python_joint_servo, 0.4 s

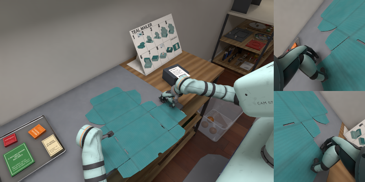R joints 32 50 -26 115 70 -103 77, 483 -244 852, -14 0 -99, 99 0 -14, 22, tips 13 16 90, 14 63 91, 5 36 63. L joints 38 25 -12 100 60 -117 65, 547 208 865, -14 0 -99, -99 0 14, 23, tips 13 -15 90, 14 -64 91, 5 -37 63. Torso joints 235. Base. Camera 131 331 1575, 52 -51 -68, -70 -72 0
right.servo_j([0.567, 0.868, -0.461, 2.005, 1.214, -1.802, 1.345])
right.gripper.move(0.022)
right.move_thumb(0.013, 0.016, 0.090)
right.move_index(0.014, 0.063, 0.091)
right.move_middle(0.005, 0.036, 0.063)
left.servo_j([0.667, 0.432, -0.213, 1.752, 1.046, -2.043, 1.127])
left.gripper.move(0.023)
left.move_thumb(0.013, -0.015, 0.090)
left.move_index(0.014, -0.064, 0.091)
left.move_middle(0.005, -0.037, 0.063)
torso.move(0.235)
base.move(0.000, 0.000, 0.000)

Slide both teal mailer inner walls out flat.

right.move_thumb(0.013, 0.015, 0.090)
right.move_index(0.013, 0.064, 0.091)
right.move_middle(0.005, 0.037, 0.062)
left.servo_j([0.650, 0.431, -0.226, 1.741, 1.016, -1.997, 1.108])
left.move_index(0.013, -0.064, 0.091)
